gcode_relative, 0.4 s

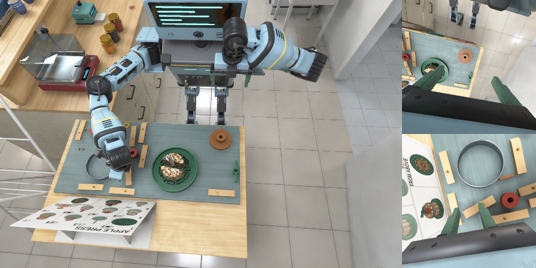R 627 -337 115, 0 -37 -93, -100 3 -1, 42. L 344 123 396, 0 0 -100, 0 100 0, 110. Base. Camera 893 87 1051, -45 -7 -89, -8 100 -4

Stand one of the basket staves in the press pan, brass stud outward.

T1 G91 G1 X42.4 Y-81.7 Z-29.2 A-17.2 B1.2 C2.5 S41.7
